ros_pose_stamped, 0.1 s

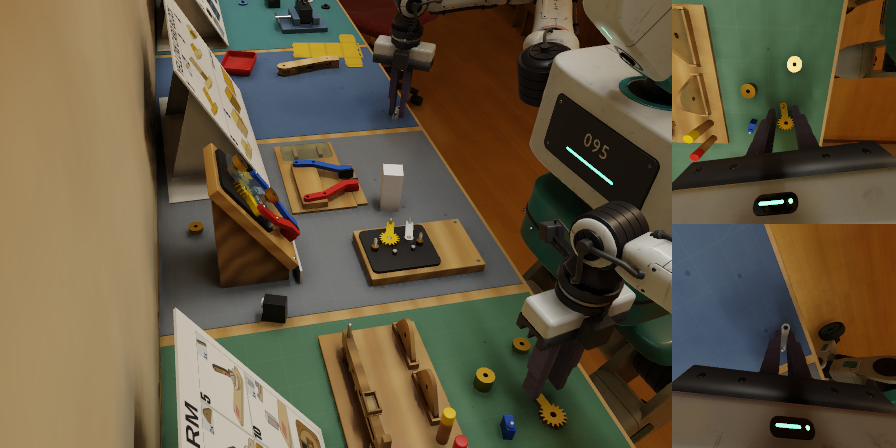R 146 -578 13, 0 0 -100, -77 64 0, 12. L 312 195 40, 0 0 -100, -100 -3 0, 30. Base. Camera 780 531 700, -31 -71 -64, -93 37 5
right_pose: {position: {x: 0.1461, y: -0.5781, z: 0.0130}, orientation: {x: 0.427, y: -0.904, z: 0.001, w: 0.003}}
right_gripper: {position: 0.0116}
left_pose: {position: {x: 0.3121, y: 0.1946, z: 0.0396}, orientation: {x: -0.716, y: 0.698, z: 0.001, w: 0.001}}
left_gripper: {position: 0.0299}
base: {forward: 0.0000, left: 0.0000, turn_left: 0.000}

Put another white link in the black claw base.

right_pose: {position: {x: 0.1460, y: -0.5780, z: 0.0128}, orientation: {x: 0.426, y: -0.905, z: 0.001, w: 0.003}}
right_gripper: {position: 0.0000}
left_pose: {position: {x: 0.3122, y: 0.1947, z: 0.0387}, orientation: {x: -0.715, y: 0.699, z: -0.002, w: 0.001}}
base: {forward: -0.0001, left: 0.0000, turn_left: 0.000}
